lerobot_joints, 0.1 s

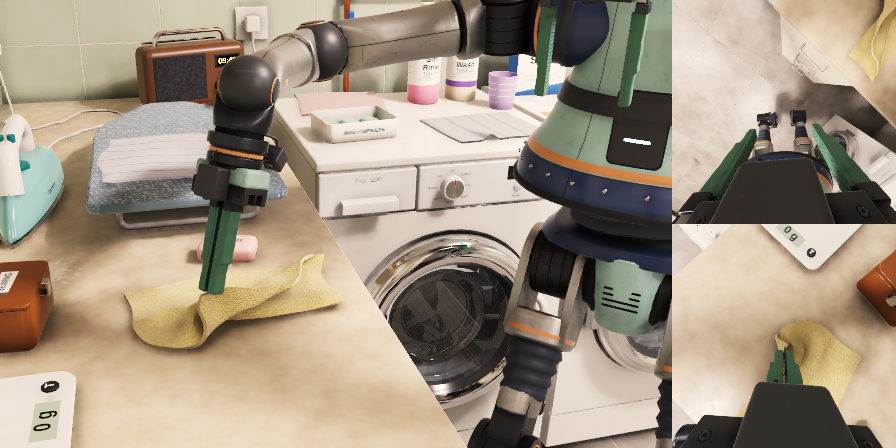R joints 78 49 -75 70 -107 75 -154, 605 -368 67, 33 -2 -94, -10 -100 -1, 3. L joints 118 5 -82 87 -62 100 -94, 345 -38 282, 0 0 -100, 0 -100 0, 80. Torso joints 342. Camera 1206 145 472, -80 -46 -39, -50 86 1
{"right_j1.pos": 78.0, "right_j2.pos": 48.9, "right_j3.pos": -74.9, "right_j4.pos": 70.1, "right_j5.pos": -107.5, "right_j6.pos": 75.2, "right_j7.pos": -153.5, "right_grip.pos": 4, "left_j1.pos": 117.9, "left_j2.pos": 5.1, "left_j3.pos": -82.5, "left_j4.pos": 86.9, "left_j5.pos": -62.3, "left_j6.pos": 100.4, "left_j7.pos": -93.7, "left_grip.pos": 100, "t1.pos": 341.9}

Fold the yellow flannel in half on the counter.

{"right_j1.pos": 78.5, "right_j2.pos": 50.1, "right_j3.pos": -74.9, "right_j4.pos": 68.4, "right_j5.pos": -109.1, "right_j6.pos": 76.3, "right_j7.pos": -147.2, "right_grip.pos": 6, "left_j1.pos": 117.9, "left_j2.pos": 5.1, "left_j3.pos": -82.5, "left_j4.pos": 86.9, "left_j5.pos": -62.3, "left_j6.pos": 100.5, "left_j7.pos": -93.7, "left_grip.pos": 100, "t1.pos": 341.8}
